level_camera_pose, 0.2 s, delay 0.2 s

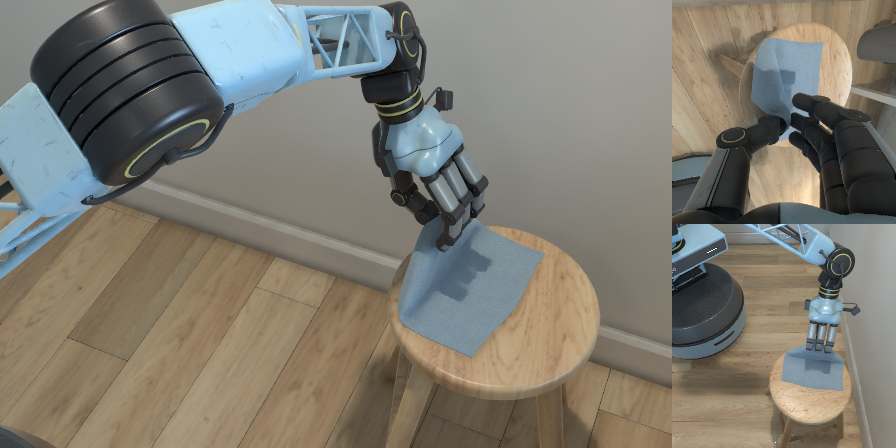R 118 933 865, 31 93 -22, 76 -38 -54, 0, tips 0 -5 175, 30 19 178, 0 15 181, -30 19 178. Camera 1480, -2 73 68, 100 3 0
R529733466531593478576462446000t500500500i500500500m500500500r500500500

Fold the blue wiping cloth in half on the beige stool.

R531733465525595482578469445000t500521488i500499500m500475490r500499500
